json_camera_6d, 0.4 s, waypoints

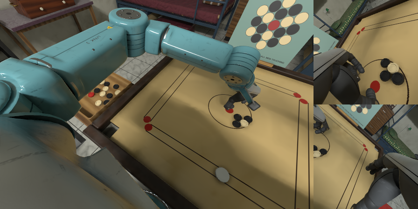R 398 119 250, 0 59 81, 67 -60 44, 96, tips 15 -12 123, 21 106 124, 4 106 125. L 293 4 472, 0 59 81, -92 31 -23, 26, tips 16 -19 107, 16 -75 108, 6 -43 74. Camera 1143, 0 -59 -81
{"right": {"position": [0.398, 0.119, 0.250], "rotation": [-0.740, -0.543, 0.397, 0.672, -0.599, 0.436], "gripper": 0.096, "thumb": [0.015, -0.012, 0.123], "index": [0.021, 0.106, 0.124], "middle": [0.004, 0.106, 0.125]}, "left": {"position": [0.293, 0.004, 0.472], "rotation": [0.391, 0.745, -0.541, -0.920, 0.315, -0.232], "gripper": 0.026, "thumb": [0.016, -0.019, 0.107], "index": [0.016, -0.075, 0.108], "middle": [0.006, -0.043, 0.074]}}

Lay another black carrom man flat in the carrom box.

{"right": {"position": [0.398, 0.120, 0.250], "rotation": [-0.741, -0.543, 0.396, 0.672, -0.599, 0.436], "gripper": 0.096, "thumb": [0.015, -0.012, 0.123], "index": [0.021, 0.106, 0.124], "middle": [0.004, 0.106, 0.125]}, "left": {"position": [0.323, 0.040, 0.496], "rotation": [0.392, 0.744, -0.541, -0.920, 0.319, -0.227], "gripper": 0.026, "thumb": [0.016, -0.019, 0.107], "index": [0.017, -0.075, 0.108], "middle": [0.006, -0.043, 0.074]}}
